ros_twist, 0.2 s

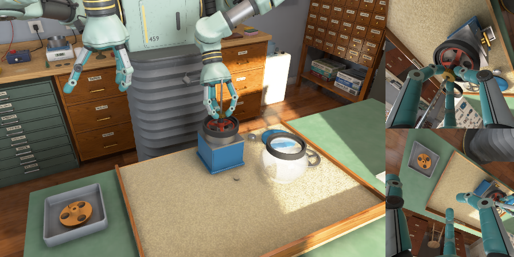R 497 -222 1136, 0 0 -100, -6 100 0, 82, tips 0 -101 137, 20 12 146, -20 11 146. L 452 66 967, 47 -2 -88, -88 4 -47, 22, tips 0 17 145, 18 -9 146, -18 -10 146. Base. Camera 1120 -246 1393, -80 26 -55, 33 94 -3

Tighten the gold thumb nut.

right_twist: {linear: {x: 0.000, y: 0.002, z: 0.000}, angular: {x: 0.00, y: 0.00, z: 0.00}}
right_gripper: {position: 0.082}
right_thumb: {thumb_x: 0.000, thumb_y: 0.000, thumb_z: 0.000}
right_index: {index_x: 0.000, index_y: 0.000, index_z: 0.000}
right_middle: {middle_x: 0.000, middle_y: 0.000, middle_z: 0.000}
left_twist: {linear: {x: -0.002, y: 0.006, z: 0.000}, angular: {x: -0.02, y: -0.01, z: -1.12}}
left_gripper: {position: 0.007}
left_thumb: {thumb_x: 0.000, thumb_y: 0.015, thumb_z: 0.010}
left_index: {index_x: 0.014, index_y: -0.012, index_z: 0.014}
left_middle: {middle_x: -0.013, middle_y: -0.009, middle_z: 0.008}
cmd_vel: {linear: {x: 0.000, y: 0.000}, angular: {z: 0.00}}
